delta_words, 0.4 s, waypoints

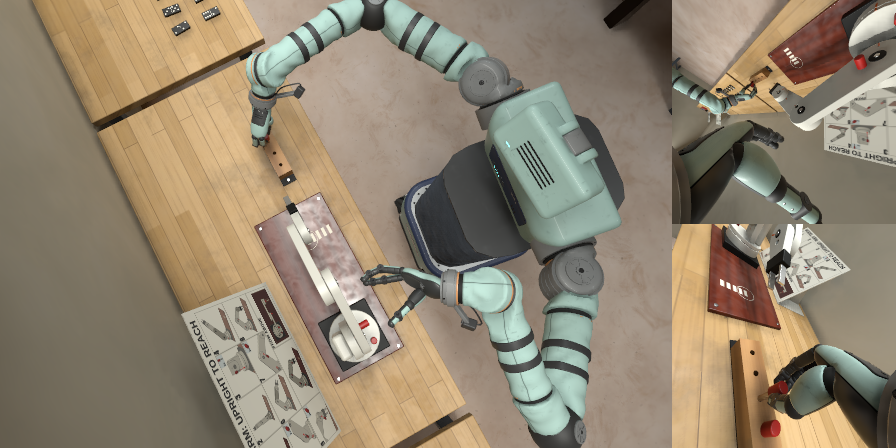R -177 1171 398, 0 100 0, -37 0 -93, 9, tips 12 28 104, 18 51 105, 3 49 104. L 82 880 -13, -88 0 -47, 40 -53 -74, 81, tips 13 11 103, 18 -89 104, 3 -90 105. Base. Camera 2055, 0 99 14, 100 0 0

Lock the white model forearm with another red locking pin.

R up 16 tipaway 0 close 9t501509497i500494498m500498500 L right 0t500500500i500501500m500500500 B500500500
